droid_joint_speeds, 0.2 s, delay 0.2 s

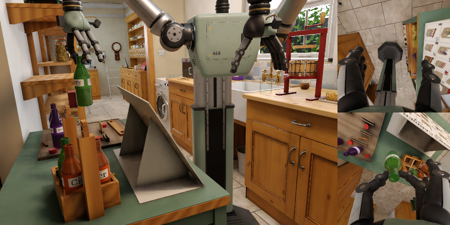R joints 9 139 -21 100 -70 46 49, 344 -592 1223, 1 2 -100, 69 72 2, 16, tips 0 -17 144, 23 78 145, 0 16 146, -23 78 145. L joints 128 3 -105 90 -77 37 -94, 484 -41 1176, 0 0 -100, 0 -100 0, 126, tips 0 76 145, 23 -74 147, 0 -74 147, -23 -74 147. Torso joints 781. Base. Camera 1215 -406 1227, -97 11 -23, 13 99 -5

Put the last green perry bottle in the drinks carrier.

[-0.78, -0.07, 0.60, -0.37, 0.16, 0.00, -0.12, 0.99, 0.000, 0.000, 0.000, 0.000, 0.000, 0.000, 0.000, 0.000, 0.000, 0.000, 0.000, 0.000, 0.01, -0.01, 0.00, -0.01, -0.01, 0.01, -0.01, 0.00, 0.000, 0.000, 0.000, 0.000, 0.000, 0.000, 0.000, 0.000, 0.000, 0.000, 0.000, 0.000, -0.006, 0.000, 0.000, 0.00]
